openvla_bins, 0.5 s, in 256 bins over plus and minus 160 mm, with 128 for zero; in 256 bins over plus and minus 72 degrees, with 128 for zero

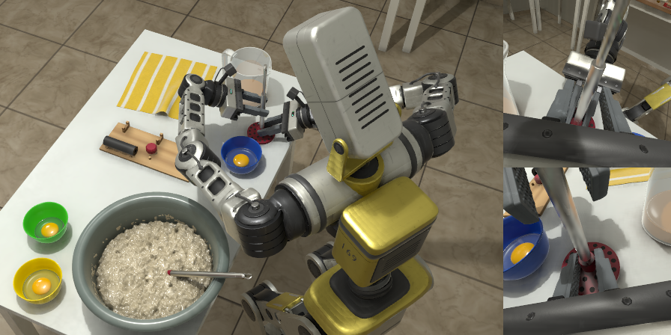R 32 -112 1804, -88 21 43, 10 -80 60, 21. L 32 -167 1730, 91 19 37, 8 80 -60, 36. Base. Camera 1403, 3 -60 -80

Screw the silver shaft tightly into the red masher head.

128 128 128 128 128 128 0 96 118 110 126 118 136 83 128 128 128
